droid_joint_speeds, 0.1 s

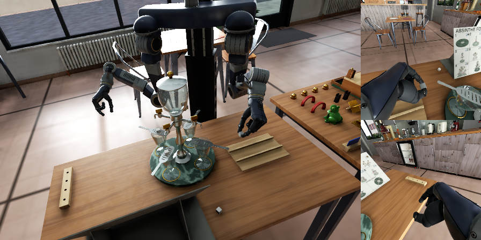R joints 25 4 55 119 54 -104 -2, 317 -397 179, 46 54 -71, 77 -64 1, 16, tips 15 25 124, 15 69 126, 6 43 74, -10 40 66, -22 39 59. L joints -12 -15 43 137 31 -78 30, 378 258 186, 35 -48 -80, -81 -59 -1, 3, tips 16 -35 124, 16 -62 125, 7 -45 64, -10 -42 57, -22 -41 52. Torso joints 540. Base. Camera 1051 255 765, -75 -27 -61, -27 96 -10

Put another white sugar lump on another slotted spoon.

[0.00, 0.00, 0.00, 0.00, 0.00, 0.00, 0.00, 0.84, 0.000, 0.000, 0.000, 0.000, 0.000, 0.000, 0.000, 0.000, 0.000, 0.000, 0.000, 0.000, 0.000, 0.000, 0.000, -0.35, -0.21, -0.91, 0.19, -1.05, 0.35, 0.91, 1.00, 0.000, 0.000, 0.000, 0.000, 0.000, 0.000, 0.000, 0.000, 0.000, 0.000, 0.000, 0.000, 0.000, 0.000, 0.000, 0.000, 0.000, 0.000, 0.00]
